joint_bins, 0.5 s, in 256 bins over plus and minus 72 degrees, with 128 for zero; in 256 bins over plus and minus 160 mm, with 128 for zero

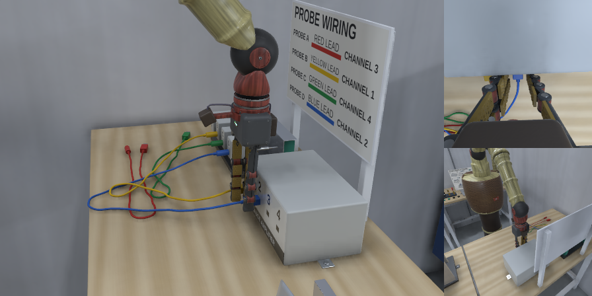R joints 17 60 26 53 0 43 -4, 721 -209 67, -3 0 -100, -22 -98 0, 31. Torso joints 411. Camera 324 -892 515, 41 82 -40, 89 -45 0

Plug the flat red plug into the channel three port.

124 116 132 138 128 125 129 77 128
